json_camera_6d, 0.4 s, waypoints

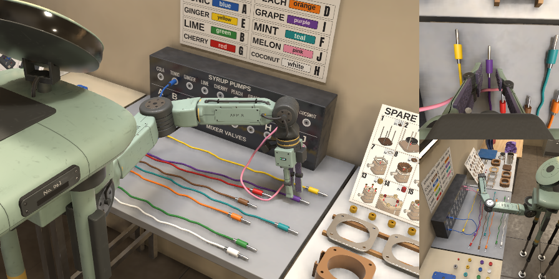R 242 144 1475, 14 90 42, -51 43 -75, 28. Base. Camera 923, 4 -85 -52
{"arm": {"position": [0.242, 0.144, 1.475], "rotation": [0.848, 0.111, -0.519, -0.512, 0.428, -0.745], "gripper": 0.028}, "base": [0.000, 0.000, 0.000]}

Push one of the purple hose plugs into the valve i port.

{"arm": {"position": [0.241, 0.157, 1.483], "rotation": [0.848, 0.111, -0.519, -0.511, 0.429, -0.745], "gripper": 0.028}, "base": [0.000, 0.000, 0.000]}
